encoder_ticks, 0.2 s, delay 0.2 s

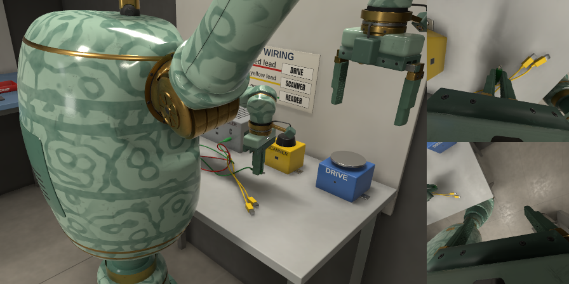R joints 16 137 0 123 164 -91 49, 308 -361 391, 0 0 -100, 0 -100 0, 110. L joints 72 14 -88 95 -147 106 157, 412 7 68, 1 -1 -100, -94 -35 0, 12. Torso joints 386. Base. Camera -224 -687 584, 51 75 -42, 83 -56 1
2225,3611,2051,3450,3912,1014,2609,110,2864,2206,1051,3123,378,3260,3836,12,386,0,0,2048

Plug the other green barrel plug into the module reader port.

2225,3612,2051,3450,3912,1015,2610,110,2862,2441,1113,3309,389,3313,3940,0,386,0,0,2048
